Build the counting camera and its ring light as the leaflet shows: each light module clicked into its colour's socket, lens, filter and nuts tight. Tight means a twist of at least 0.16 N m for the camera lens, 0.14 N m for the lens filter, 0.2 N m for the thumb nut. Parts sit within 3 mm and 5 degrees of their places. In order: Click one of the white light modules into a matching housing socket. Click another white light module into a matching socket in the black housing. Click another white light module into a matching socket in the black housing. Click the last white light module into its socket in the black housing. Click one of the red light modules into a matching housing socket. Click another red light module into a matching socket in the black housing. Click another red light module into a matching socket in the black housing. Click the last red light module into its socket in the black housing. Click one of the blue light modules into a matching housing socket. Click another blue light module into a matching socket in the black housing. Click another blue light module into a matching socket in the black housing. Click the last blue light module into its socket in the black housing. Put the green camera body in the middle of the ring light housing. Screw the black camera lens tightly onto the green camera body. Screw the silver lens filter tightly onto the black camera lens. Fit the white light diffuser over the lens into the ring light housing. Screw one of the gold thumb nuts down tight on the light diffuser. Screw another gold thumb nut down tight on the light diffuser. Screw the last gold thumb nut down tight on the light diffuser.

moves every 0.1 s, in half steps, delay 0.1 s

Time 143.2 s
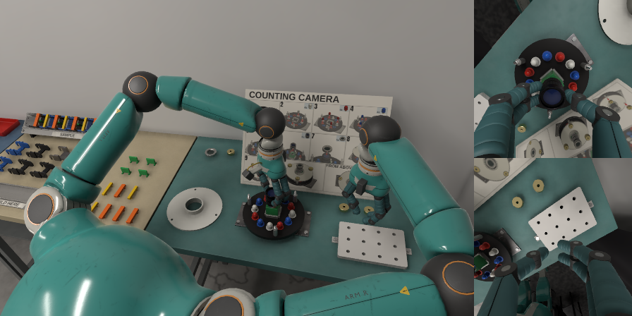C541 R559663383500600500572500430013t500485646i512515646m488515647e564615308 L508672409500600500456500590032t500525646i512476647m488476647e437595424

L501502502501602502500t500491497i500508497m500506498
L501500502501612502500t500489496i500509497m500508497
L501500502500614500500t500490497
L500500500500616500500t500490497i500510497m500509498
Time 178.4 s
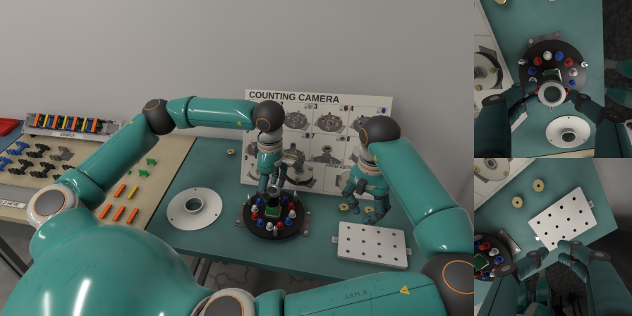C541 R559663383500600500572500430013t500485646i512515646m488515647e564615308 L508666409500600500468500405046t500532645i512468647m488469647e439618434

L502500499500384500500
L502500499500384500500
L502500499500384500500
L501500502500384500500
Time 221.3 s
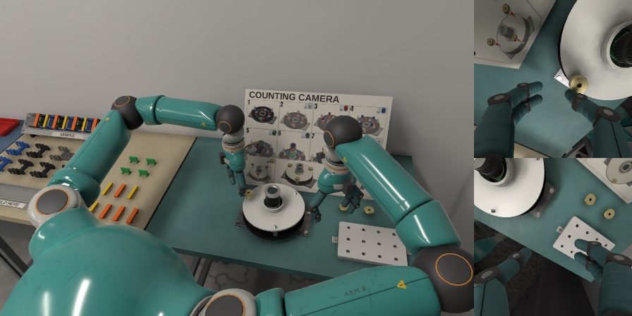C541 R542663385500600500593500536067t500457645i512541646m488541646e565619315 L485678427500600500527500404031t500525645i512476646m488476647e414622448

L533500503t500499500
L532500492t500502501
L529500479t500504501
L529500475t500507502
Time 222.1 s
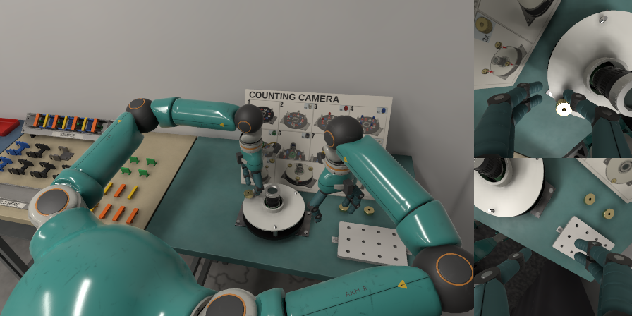C541 R542663385500600500593500536067t500457645i512541646m488541646e565619314 L496678423500600500528500404033t500526646i512476646m488476647e425622443

L472500470t500499500
L471500483t500499500
L484500493
L494500499
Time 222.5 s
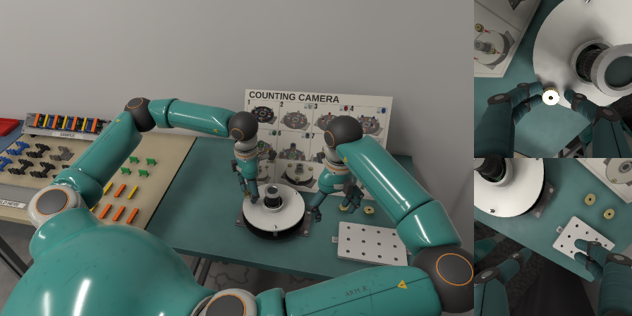C541 R542663385500600500593500536067t500457645i512541646m488541646e565619315 L492678417500600501528500404032t500526646i512476646m488476647e422622445

hold
hold
Lt500495500i500504500m500505500
hold
Lt500495500i500504500m500505500
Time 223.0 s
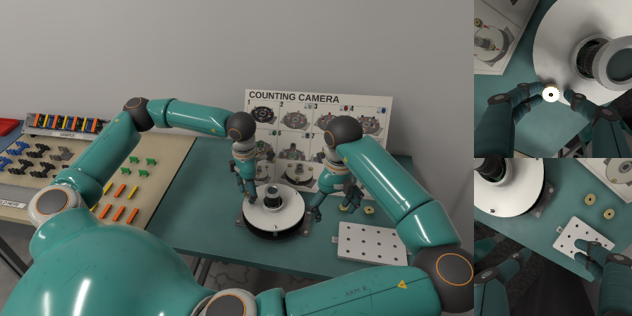C541 R542663385500600500593500536067t500457645i512541646m488541646e565619315 L491678417500600500528500404028t500523646i512478646m488478647e422622445

Lt500495500i500504500m500505500
Lt500495500i500499500m500505500
Lt500495500i500499500m500501500
Lt500491496i500508497m500507497
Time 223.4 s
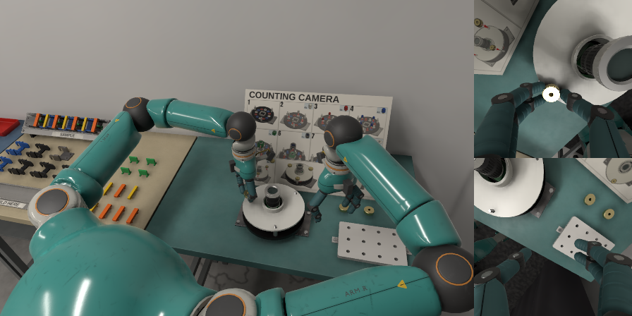C541 R542663385500600500593500536067t500457645i512541646m488541646e565619315 L491678417500600500528500404020t500517646i512479647m488481647e422622445

Lt500484492i500514495m500514494
L501500502500508500500t500485493i500513496
L500500500500522500500t500483492i500514495m500515494
L500500500500538500500
L500500500500554500500t500481491i500515495m500516494e500500500
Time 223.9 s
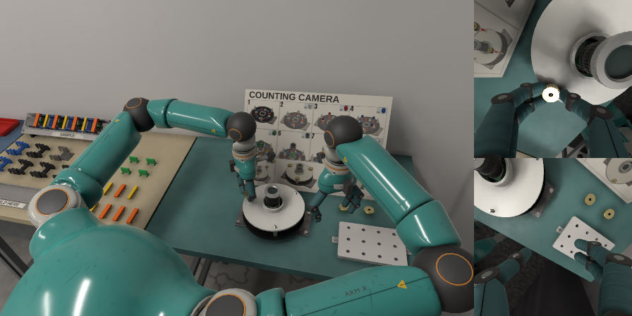C541 R542663385500600500593500536067t500457645i512541646m488541646e565619315 L491678417500600500517500401017t500516645i512481646m488483646e422623445

L500498500500564500500
L500498500500568500500t500480490i500517494m500517493
L503500501500568500500t500478489i500519494m500518493
L504498500500568500500t500477488i500520492
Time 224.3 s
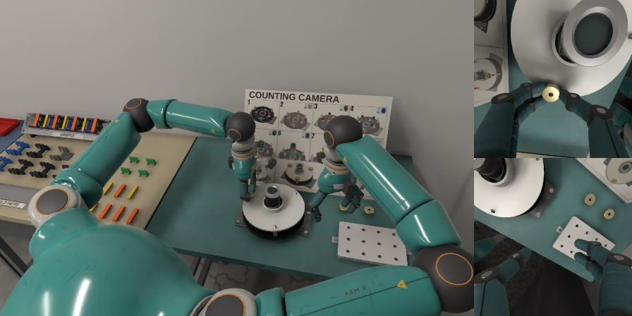C541 R542663385500600500593500536067t500457645i512541646m488541646e565619315 L491678418500600500471500404016t500516644i512481646m488485646e422624445

L503498498500570500500m500517493
L503498498500570500500
L503498498500570500500
L505498497500570500500e502498499
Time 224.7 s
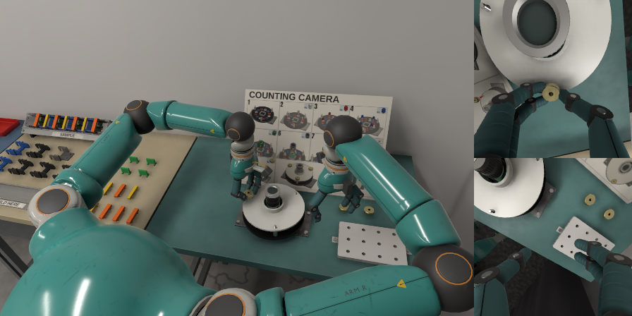C541 R542663385500600500593500536067t500457645i512541646m488541646e565619315 L490678418500600501429500430015t500516644i512481646m488486646e422625445

L507498496500560500500
L506498494499542498500
L505498492497530499500i500521492m500513494
L506498491498526501500
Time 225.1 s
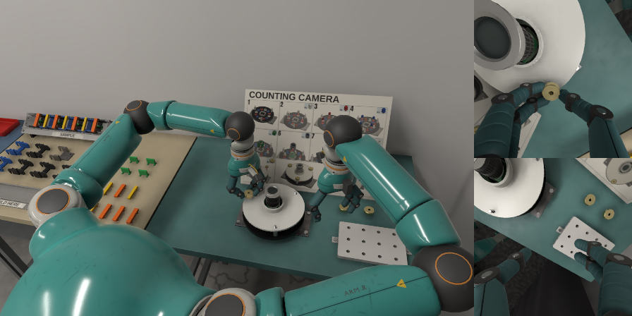C541 R542663385500600500593500536067t500457645i512541646m488541646e565619315 L490678419500600501408501461014t500515644i512480646m488489645e421625446

L505498490500524500500
L505498490499524498500i500522492m500509496
L504498488497520499500
L506498487i500523491
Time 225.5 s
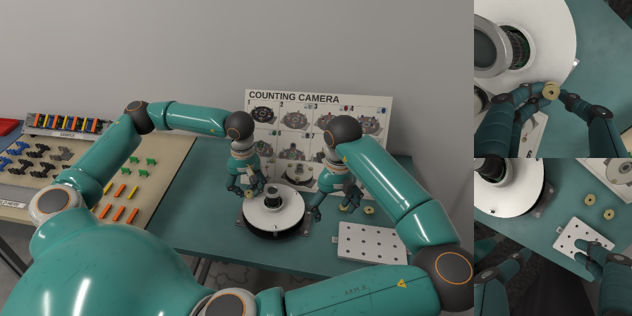C541 R542663385500600500593500536067t500457645i512541646m488541646e565619315 L490678419500600501403500476013t500515644i512480646m488491644e421626446

hold
L501500497500500500500
hold
Li500524490m500506497
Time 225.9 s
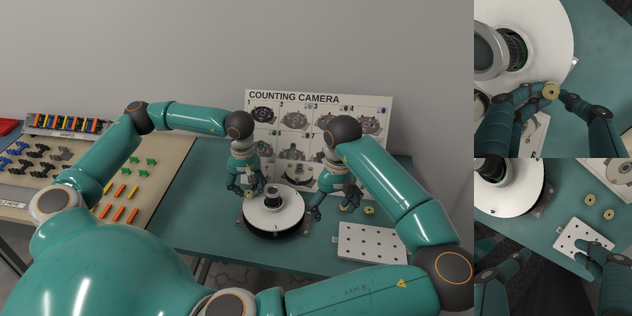C541 R542663385500600500593500536067t500457645i512541646m488541646e565619314 L490678420500600501403500478012t500515644i512479646m488491644e421626446

hold
hold
L500500500500500500500
hold
hold
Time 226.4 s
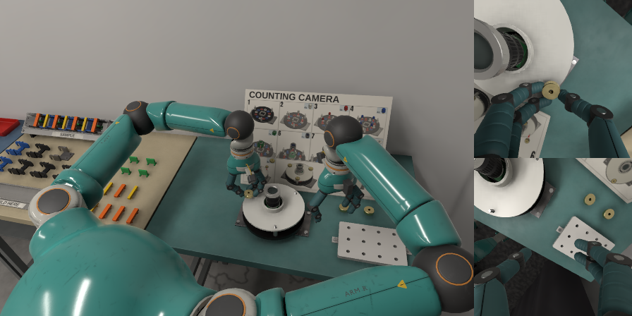C541 R542663385500600500593500536067t500457645i512541646m488541646e565619314 L490678420500600501403501477012t500515644i512479646m488491644e421626446

hold
R506492506t500505500i500495500m500495500 L501500497t500484493i500518494m500504499
R517486513500502500500 Lt500495499i500506499m500501500
R538502531500510500500t500505500i500495500m500495500 L501498497t500501500i500499500m500499500
R559524546500518500500t500505500i500495500m500495500 L501496497t500502500i500498500m500498500
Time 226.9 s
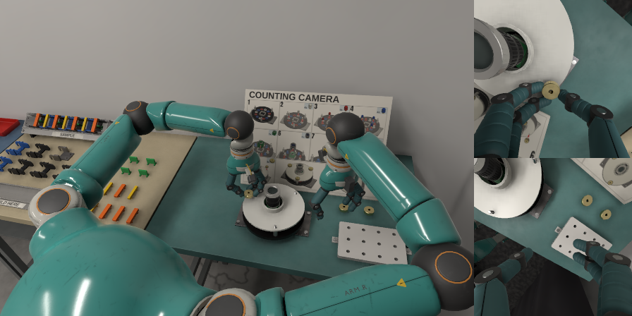C541 R545661387500600500594500535059t500461645i512537646m488538646e564619317 L490678420500600501403501477014t500516645i512478647m488491645e421626446

R575538557500524500500t500505500i500495500m500495500 L500482500500498500500t500503499i500497499m500497499
R583540561500526500500t500503500i500498500m500498500 L496464505500490500500t500504500i500497500m500495500
R583546561502528499500t500509498i500493499m500493499 L480454529500462500500t500507501i500496500m500487501
R579554559501528497500t500503500i500498500m500497500 L464452556500432500500t500506501i500499500
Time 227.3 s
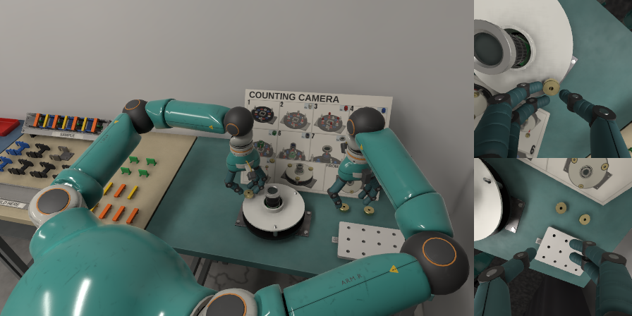C541 R561669400499600500598501518050t500466645i512533646m488533647e563624327 L489673420500600501404500471022t500520644i512475647m488486645e419622446

R566564549501526497500t500508499i500493499m500493499 L453456572498418501500t500505501i500501500
R547570537501520497500t500497501i500502500m500502500 L449462574497418499500m500497501
R529560520501512497500t500496501i500503501 L460472560500436500500m500499501
R512542509502506499500 L472480541500460500500m500499501
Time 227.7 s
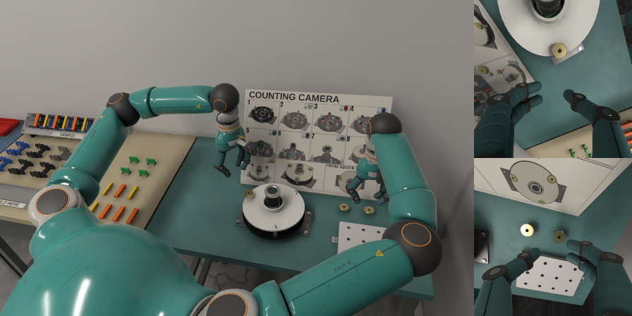C541 R573682409500600499600500501041t500471645i512529646m488529646e561631336 L480665435500600500436500423033t500525645i512475647m488476646e407618449

R504522502 L487490520500482500500
R500508500
L500500500
hold
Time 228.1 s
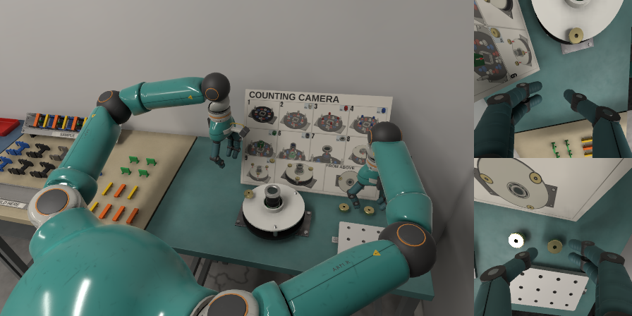C541 R574686410500600500600500499047t500467646i512532647m488532646e561632336 L477663439500600500446500416033t500525645i512475647m488475647e405618449

R500502500t500504500i500495500m500497501
R500510500t500505500m500496501
R499520498t500505500i500495500m500496500
R499524498t500505500i500495500m500495500
R502520499t500505500i500495500m500495500
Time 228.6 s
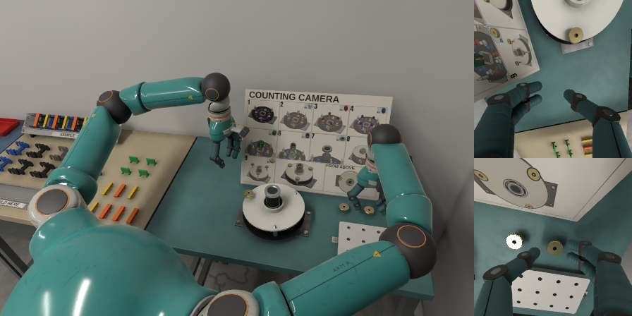C541 R574689409500600500600500499038t500472646i512527647m488528647e561633335 L477663439500600500445500416033t500525645i512475647m488475647e405618449

R500514500t500505500i500495500m500495500
R500508500t500505500i500495500m500495500
R500504500t500505500i500495500m500495500
Rt500505500i500495500m500495500
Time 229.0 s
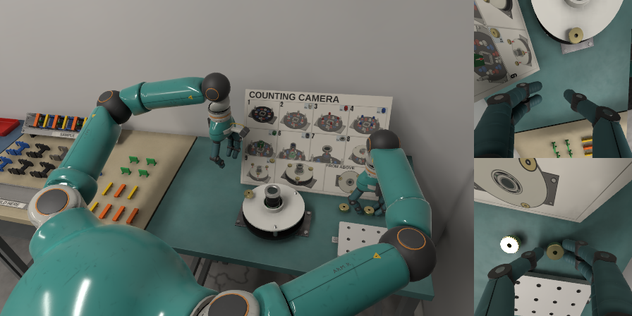C541 R574692409500600500600500499026t500479645i512521647m488522647e561634335 L477663439500600500445500416033t500525645i512475647m488475647e405618449

Rt500505500i500494500m500495500
Rt500501500i500499500m500495500
Rt500502499i500498499m500499499
Rt500507497i500494497m500496498
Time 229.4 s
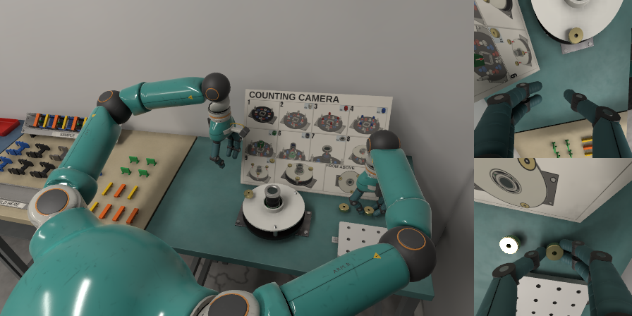C541 R574692409500600500600500499020t500481646i512519647m488518647e561634335 L477663439500600500445500416033t500525645i512475647m488475647e405618449

Rt500512495i500490496m500492497
Rt500511496i500492497
Ri500492498
hold
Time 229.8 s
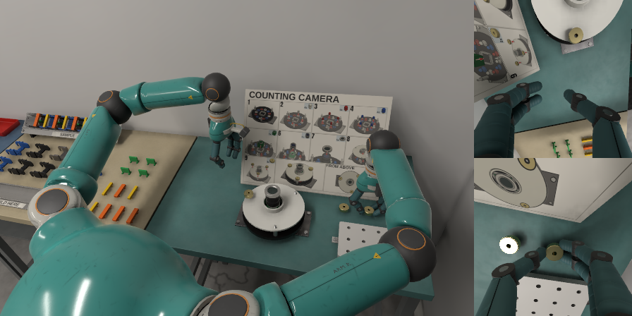C541 R574692409500600500600500499018t500483645i512517646m488518646e561634335 L477663439500600500445500416033t500525645i512475647m488475647e405618449

R500498500
R500494500i500491497e500490500
R494480499500498500500
R480466494500496500500
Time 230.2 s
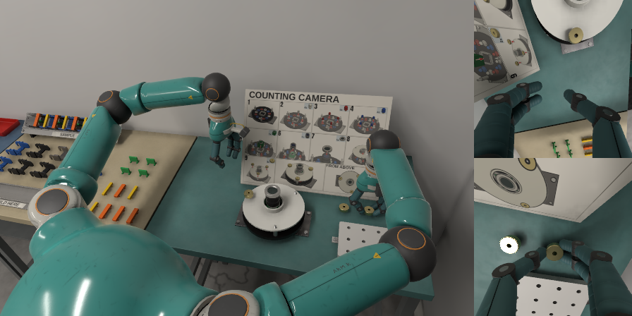C541 R574691409500600500600500499018t500483645i512518647m488518646e561633335 L477663439500600500445500416033t500525645i512475647m488475647e405618449

R446460484500484500500
R413462474500472500500
R391462469500464500500
R383462467498462501500t500512496i500490497m500491497
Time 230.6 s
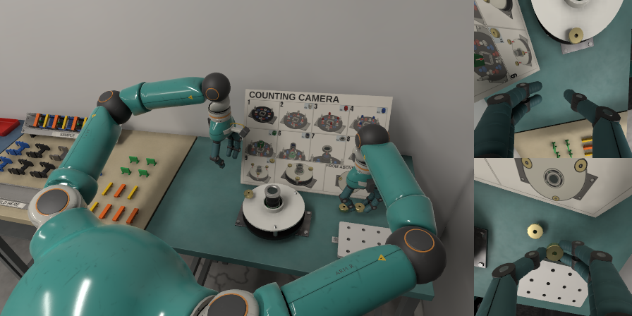C541 R560683405501600501599499514018t500483645i512518647m488518646e563629329 L477663439500600500445500416033t500525645i512475647m488475647e405618449

R379462465498460501500t500513495i500489496m500490497
R379462465499458503500
R381460464499458503500t500513495e496478505
R381460464498460501500e491472520
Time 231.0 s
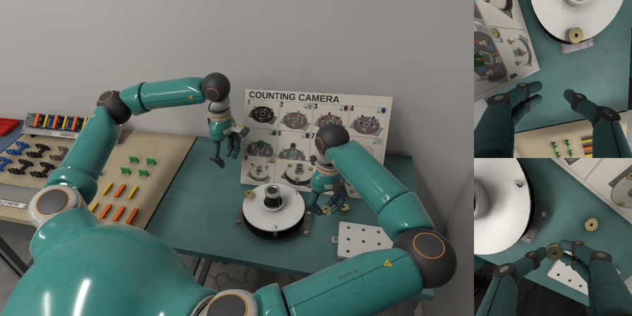C541 R535675397501600501590499543017t500483645i512517647m488518646e563624328 L477663439500600500445500416033t500525645i512475647m488475647e405618449

R383464467498462501500
R392470471499464503500
R418478478499476503500
R446488484498490501500
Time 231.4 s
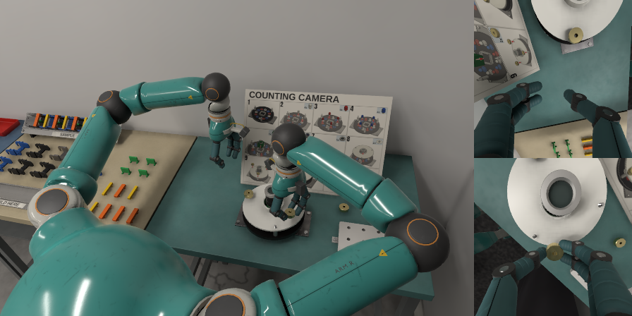C541 R512668390501600501576499565017t500483645i512517647m488517646e560621334 L477663439500600500445500416033t500525645i512475647m488475647e405618449

R474496493
R492500498
hold
hold
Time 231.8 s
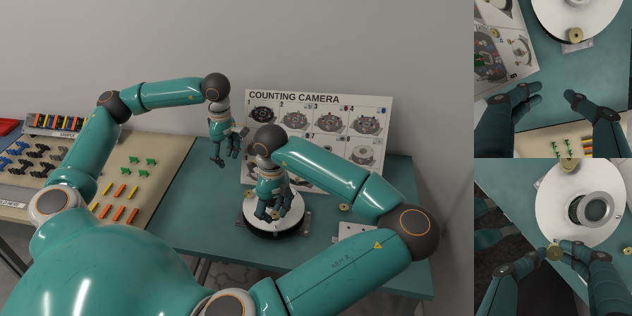C541 R507667388500600500574500567017t500483645i512517647m488518646e559620336 L477663439500600500445500416033t500525645i512475647m488475647e405618449

R501510502
R501522502
R501530502
R500530500
R500522500
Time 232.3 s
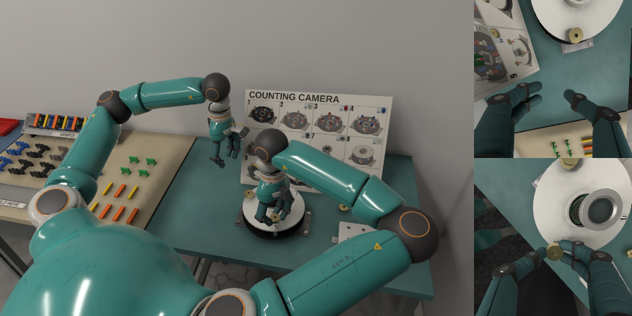C541 R507672389500600500574500567017t500483645i512517647m488518646e560623336 L477663439500600500445500416033t500525645i512475647m488475647e405618449

R500516500
R500510500
R500508500
R500506500
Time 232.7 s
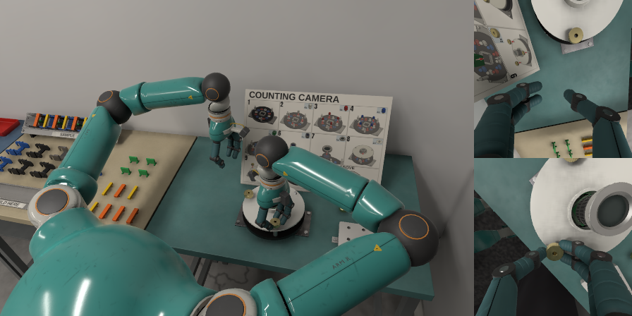C541 R507675389500600500574500567017t500483645i512517647m488518646e560625336 L477663439500600500445500416033t500525645i512475647m488475647e405618449

R500506500500502500500
R500502500500520500500
R500500500500544500500e501492497
R500500500500570500500
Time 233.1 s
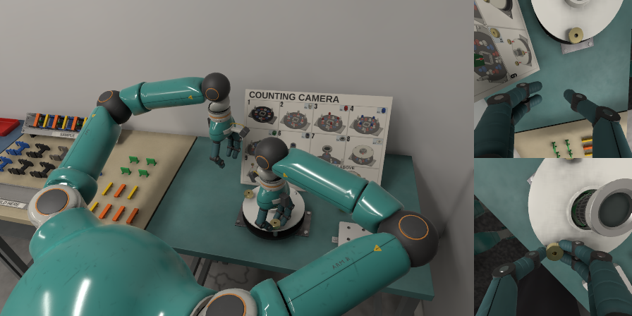C541 R507676389500600500581500559017t500483645i512517646m488518646e560624336 L477663439500600500445500416033t500525645i512475647m488475647e405618449

R500500500501592502500
R500500500501600502500e501490494
R500500500500602500500
R500500500500604500500
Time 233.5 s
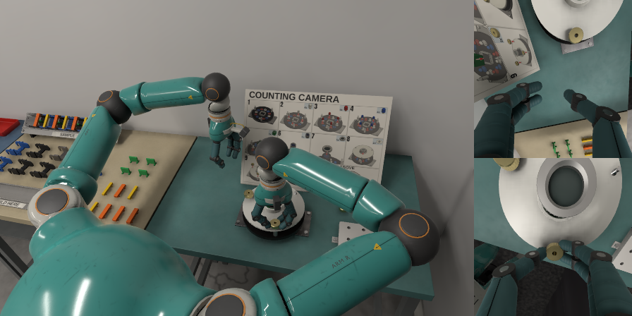C541 R507676389500600500600500497017t500483645i512517646m488517646e560622336 L477663439500600500445500416033t500525645i512475647m488475647e405618449

R500500500500604500500e501486497
R502500499500602500500
R502500499500596500500
R501498497500562500500
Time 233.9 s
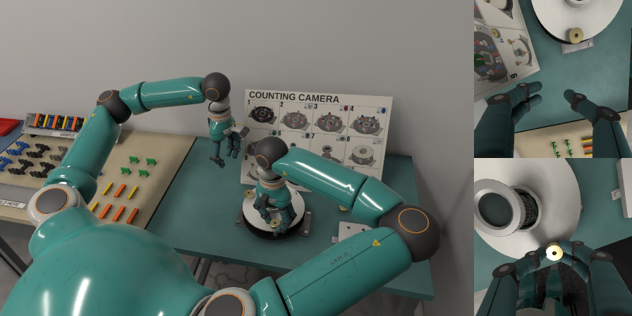C541 R507676389500600500570500429017t500483645i512517646m488517646e560620336 L477663439500600500445500416033t500525645i512475647m488475647e405617449

R501494497
hold
Rt500513495i500491497m500492497
hold
hold
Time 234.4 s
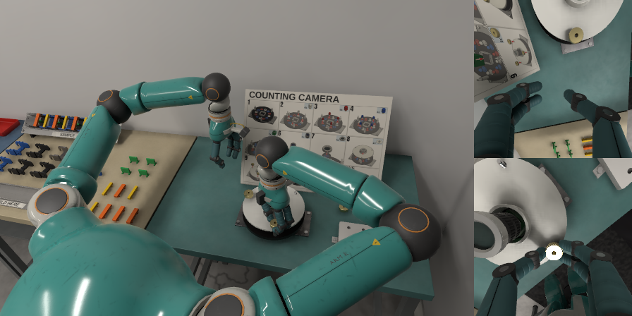C541 R507676390500600500556500417017t500482645i512517646m488517646e560620336 L477663439500600500445500416033t500525645i512475647m488475647e405617449

R500500500500500500500
hold
hold
hold
R500500500500500500500
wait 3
R499498498500498500500t500509497i500494498m500494498
R501496497500496500500t500503499i500498499m500498499
R499498498500486500500t500499500i500501500m500501500
